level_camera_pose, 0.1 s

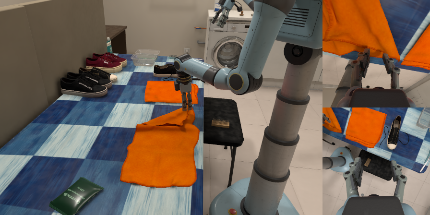R 328 273 1512, -42 90 -9, -28 -3 96, 75. L 126 581 1060, 11 99 7, -12 -6 99, 36. Camera 1391, 0 49 87, 100 -1 0
R582568628458590491472497596075 L532645515511599507488494599036

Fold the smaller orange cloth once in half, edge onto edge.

R582568628458590491473497596075 L528646508509599506503493600036
